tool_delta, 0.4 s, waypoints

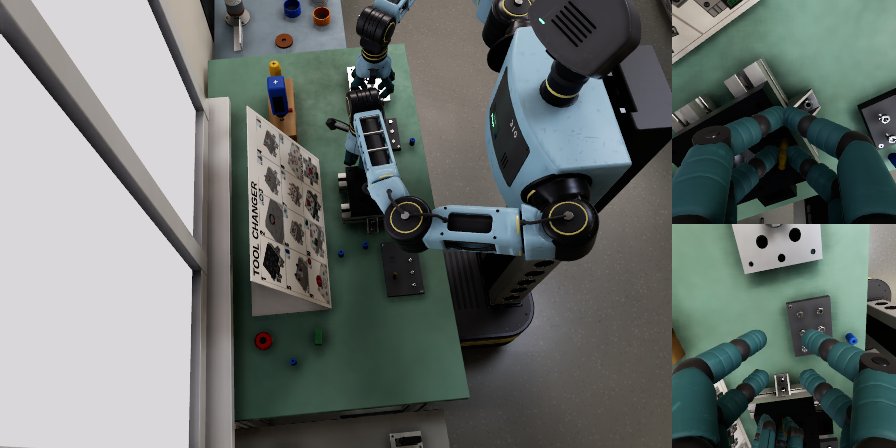R 66 1106 868, 0 100 0, 100 0 -8, 26, tips 19 -21 131, 19 21 131, -19 21 131, -19 -21 131. L 36 1175 703, -1 100 -5, 42 5 91, 0, tips 19 4 129, 19 -5 130, -19 -10 131, -19 9 131. Base. Camera 2106, -2 91 41, 100 2 0

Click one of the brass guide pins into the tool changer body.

R500500500500501501501t500500500i500501500m500500500r500500500 L500500499500500500500t500481488i500531477m500535476r500464475 B500500500
